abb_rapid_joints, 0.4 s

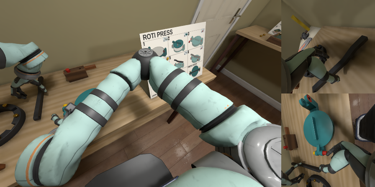R joints 102 12 -80 119 87 -123 -53, 383 136 98, 82 54 -18, 2 -34 -94, 21, tips 13 16 104, 13 63 105, 5 36 62. L joints 118 44 -125 76 -112 101 -74, 593 273 43, 0 0 -100, 3 -100 0, 62, tips 13 -3 104, 18 -78 106, 3 -78 105. Torso joints 204. Base. Camera 159 -32 437, 54 -29 -79, -39 -92 7
T_ROB_R: MoveAbsJ [101.9,11.6,-79.9,119.0,87.0,-123.4,-53.4], vmax, fine, tool0;
T_ROB_R: g_MoveTo 21.2;
T_ROB_R: Set_thumb [12.8,15.8,104.1];
T_ROB_R: Set_index [13.2,62.7,105.0];
T_ROB_R: Set_middle [5.1,36.5,62.2];
T_ROB_L: MoveAbsJ [117.5,43.6,-125.2,75.6,-112.1,101.3,-73.7], vmax, fine, tool0;
T_ROB_L: g_MoveTo 62.4;
T_ROB_L: Set_thumb [12.8,-3.3,104.4];
T_ROB_L: Set_index [17.5,-78.4,105.6];
T_ROB_L: Set_middle [3.3,-78.1,105.1];
Set_torso [204.2];
Set_base [0.0,0.0,0.0];

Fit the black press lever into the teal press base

T_ROB_R: MoveAbsJ [102.0,11.6,-79.9,119.0,87.0,-123.4,-53.3], vmax, fine, tool0;
T_ROB_R: g_MoveTo 21.4;
T_ROB_R: Set_thumb [13.0,15.7,104.1];
T_ROB_R: Set_middle [5.1,36.5,62.3];
T_ROB_L: MoveAbsJ [114.2,42.5,-124.5,74.8,-112.4,99.1,-71.4], vmax, fine, tool0;
T_ROB_L: g_MoveTo 39.9;
T_ROB_L: Set_thumb [12.8,-14.6,104.5];
T_ROB_L: Set_index [17.5,-66.9,105.6];
T_ROB_L: Set_middle [3.3,-65.8,105.4];
Set_base [0.0,0.1,0.0];
